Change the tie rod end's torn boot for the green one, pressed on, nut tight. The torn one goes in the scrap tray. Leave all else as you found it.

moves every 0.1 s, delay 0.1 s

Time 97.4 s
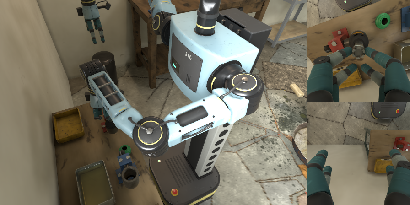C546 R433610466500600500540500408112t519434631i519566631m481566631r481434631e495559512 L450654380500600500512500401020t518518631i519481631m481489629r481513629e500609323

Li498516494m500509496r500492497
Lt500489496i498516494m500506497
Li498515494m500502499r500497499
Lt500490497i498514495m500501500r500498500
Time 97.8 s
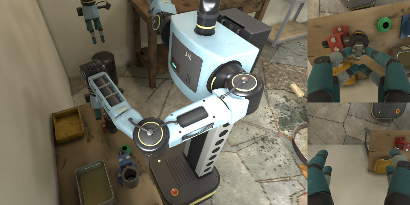C546 R433610467500600500540500408112t519434631i519566631m481566631r481434631e495559512 L450654380500600500523500403019t519517631i519482631m481495627r481508627e500610322

Lt500491497i498513496r500499500
L502499500t500493498i499510497m500501500
Lt500498499i500503499m500501499r500500499
Lt500501500i500499500m500499500r500501500
Lt500503500i500497500m500497500r500503500
Lt500505500i500495500m500495500r500505500
Lt500509499i500491499m500485502r500513502
Lt500507500i500494500m500485503r500514503
Lt500504500m500486503r500512503
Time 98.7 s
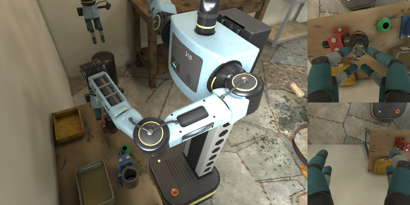C546 R433610467500600500540500408112t519434631i519566631m481566631r481434631e495559512 L451654380500600500523500403030t519523631i519477631m481488628r481513628e500610322

hold
Lm500495501r500504501
hold
Lr500502500
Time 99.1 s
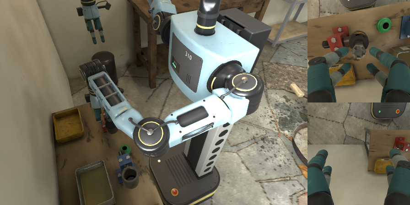C546 R433610467500600500540500408112t519434631i519566631m481566631r481434631e495559512 L451654380500600500523500403038t519527631i519473631m481475631r481525631e500610322

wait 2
L501499499500501500500
L501499501500507500500
L501499502500515500500
L501500504500526500500
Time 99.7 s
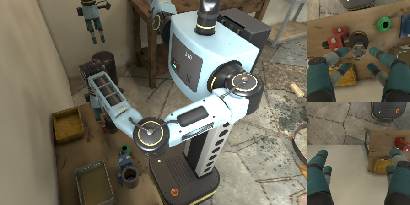C546 R433610467500600500540500408112t519434631i519566631m481566631r481434631e495559512 L450654380500600500519500402038t519527631i519473631m481474631r481527631e500610323

L501500506500536500500
L502500508500548500500
L504500509500557500500
L506499508500563500500
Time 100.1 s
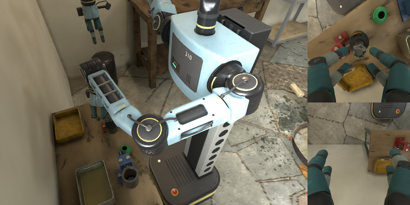C546 R433610467500600500540500408112t519434631i519566631m481566631r481434631e495559512 L451654382501600500477500403038t519527631i519473631m481474631r481527631e500608324

L508499507500566501500
L509499507501567500500
L510499505501567500500
L511499503500567500500
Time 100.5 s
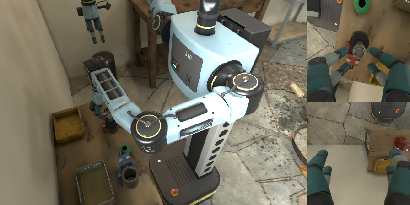C546 R433610467500600500540500408112t519434631i519566631m481566631r481434631e495559512 L453654385500600500413500451038t519527631i519473631m481474631r481527631e499606324

L512500501500567500500
L513500500500568500500
L512500498500568500500
L512499496500567500500
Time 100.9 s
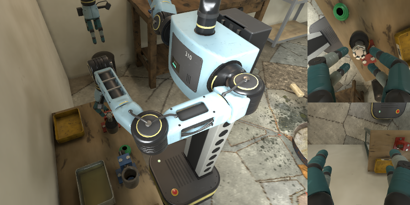C546 R433610467500600500540500408112t519434631i519566631m481566631r481434631e495559512 L456654385500600500403500525038t519527631i519473631m481474631r481527631e499604322

L511499494500567500500e504500491
L510500493500567500500
L508500492500567499500
L506500491500567499500
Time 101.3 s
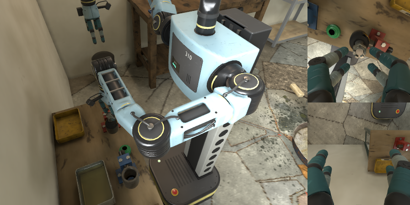C546 R433610467500600500540500408112t519434631i519566631m481566631r481434631e495560512 L459654383500600500446500584038t519527631i519473631m481474631r481527631e501604319

L504500490500568499500
L502500489501568500500
L500500489501567500500
L498499489501567500500
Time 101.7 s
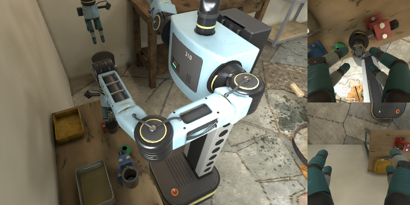C546 R433610467500600500540500408112t519434631i519566631m481566631r481434631e495560512 L459654380500600500519500598038t519527631i519473631m481474631r481527631e502602316

L497499490500567500500
L495499491500567500500
L493499493500568500500
L492499494500568500500
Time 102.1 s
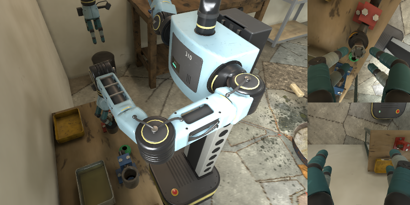C546 R433610467500600500540500408112t519434631i519566631m481566631r481434631e495560512 L458654377500600500575500566038t519527631i519473631m481474631r481527631e502601315

L491499496500566500500
L492500498500560500500
L493500499500552500500
L495500500500542500500
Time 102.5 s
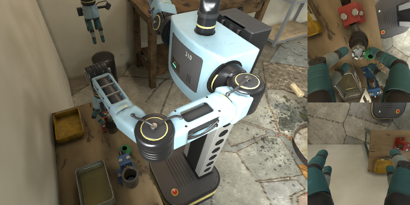C546 R433610467500600500540500408112t519434631i519566631m481566631r481434631e495560512 L455654376501600500600499500038t519527631i519473631m481474631r481527631e502599316

L496500500500531500500
L498500500500519500500
hold
L501499500501504501500
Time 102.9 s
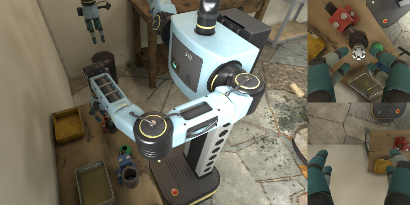C546 R433610467500600500540500408112t519434631i519566631m481566631r481434631e495560512 L453654377501600499594499466038t519527631i519473631m481474631r481527631e501599317

hold
hold
L501499499500500500500
hold
hold
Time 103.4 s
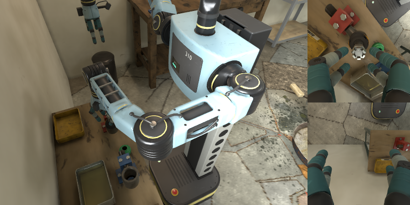C546 R433610467500600500540500408112t519434631i519566631m481566631r481434631e495560512 L453654377500600500594500465038t519527631i519473631m481474631r481527631e501599317

hold
Lt500489500i500511500m500510500r500489500
Lt500493499i500512497m500511498r500489498
Lt500497500i500504500m500503500r500497500
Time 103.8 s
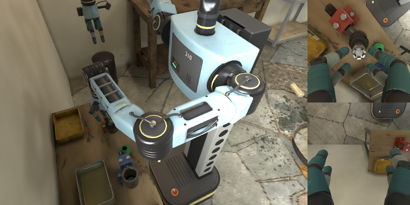C546 R433610467500600500540500408112t519434631i519566631m481566631r481434631e495560512 L453654377500600500594500465028t519522631i519477631m481478631r481522631e501599317

Lt500496500i500504500m500504500r500496500
Lt500488496i500518493m500516494r500484494
Lt500476489i500534481m500533482r500467482
Lt500471484i500542472m500538474r500462474
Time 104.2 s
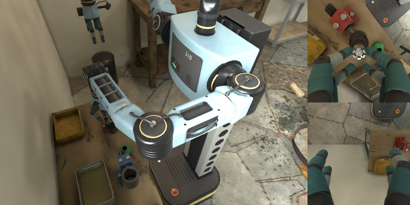C546 R433610467500600500540500408112t519434631i519566631m481566631r481434631e495560512 L453654377500600500594500465019t519518630i519483631m481489628r481511628e501599317

Lt500475487i500537476m500523484r500476484
Lt500476489i500536479m500521487r500478487
Lt500478490i500534481m500519489r500480489
Lt500479491i500533482m500518490r500482490
Lt500480491i500531483m500517490r500483490
Lt500481492i500529485m500515491r500485491
Lt500483493i500527487m500514493r500487493
L502499500500499500500t500484494i500526488m500512494r500488494
L502499499500496500500i500525488m500511494r500489494
L503499499500491500500t500485494i500525489m500511494r500489494
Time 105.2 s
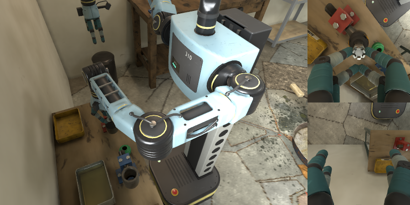C546 R433610467500600500540500408112t519434631i519566631m481566631r481434631e495560512 L453654377500600500594500465018t519517630i519483630m481494627r481505627e501599317

L504499499500483500500t500485495i500524490m500510495r500490495
L505499498500477500500t500486495i500523490m500509495r500491495
L507500498500469500500i500522490
L508500499500463500500t500487495i500521491m500508496r500492496
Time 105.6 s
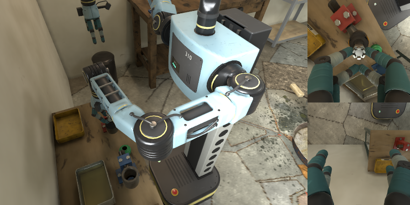C546 R433610467500600500540500408112t519434631i519566631m481566631r481434631e495560512 L454654376500600500598500480018t519517630i519483631m481494627r481506627e501599316

L508500500500459500500i500520492m500507497r500493497
L508499501500458500500t500488496i500519492m500506497r500494497
L508499501500458500500
L508499502500457500500t500489496m500505497r500495497
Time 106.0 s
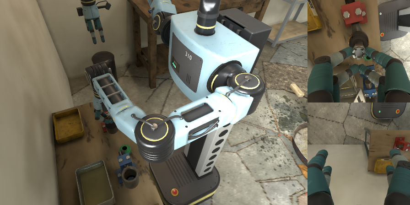C546 R433610467500600500540500408112t519434631i519566631m481566631r481434631e495560512 L456654376500600500597500522018t519517630i519483631m481494627r481506627e502599315

L507499503500457500500i500518493m500505498
L507500504500457500500r500495498
L507499505500457500500
L506499505500457500500i500519492m500506497
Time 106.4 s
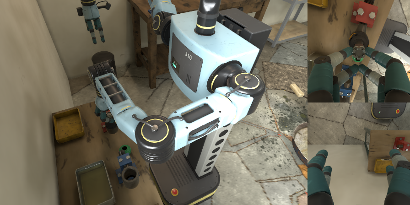C546 R433610467500600500540500408112t519434631i519566631m481566631r481434631e495560512 L458654377500600500572500570018t518517630i519483631m481494627r481506627e502600315

L506499505500457500500
L505499506500457500500
L504499506500457500500i500518493m500504498e498506505
L503499507500457500500
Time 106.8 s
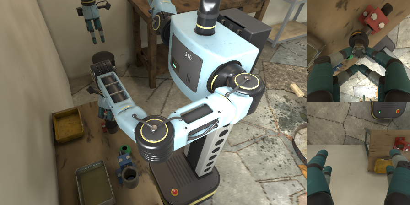C546 R433610467500600500540500408112t519434631i519566631m481566631r481434631e495560512 L459654379501600500537500593018t518517630i519483631m481494627r481506627e502601316

L502499507500457500500
L502499507500457501500
L501499507500457501500
L500499506500457500500
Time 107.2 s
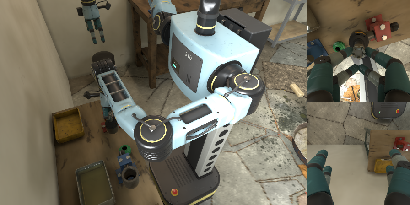C546 R433610467500600500540500408112t519434631i519566631m481566631r481434631e495560512 L459654381500600500483500599018t519517630i519483631m481494627r481506627e501603318

L499499506500458500500
L498499505500458500500
L498499505500457500500
L497499504500457500500
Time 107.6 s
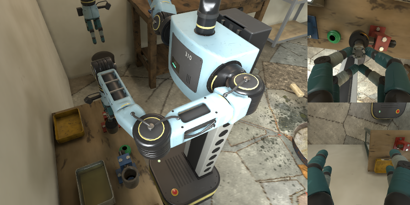C546 R433610467500600500540500408112t519434631i519566631m481566631r481434631e495560512 L459654383501600500440500580018t519517630i519483631m481494627r481506627e500603320

L496499504500457500500
L496499504500457501500
L495499503500457501500
L495499502500457500500
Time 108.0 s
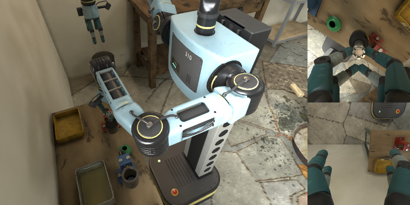C546 R433610467500600500540500408112t519434631i519566631m481566631r481434631e495560512 L457654385501600500412500547018t519517630i519483631m481494627r481506627e500604321

L495499501500457500500
L495499500500457500500
L495499499499458500500
L495499499499458500500
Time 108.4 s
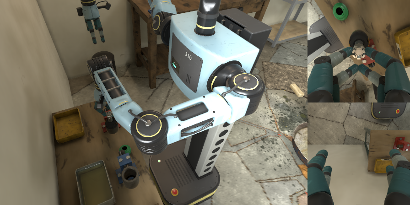C546 R433610467500600500540500408112t519434631i519566631m481566631r481434631e495560512 L455654385501600500400501495018t519517630i519483631m481494627r481506627e499605323

L494499498500457500500e499505505
L495499497500457501500e500506503
L495500496500457501500e500506503
L496500495500457500500t500490497r500496498
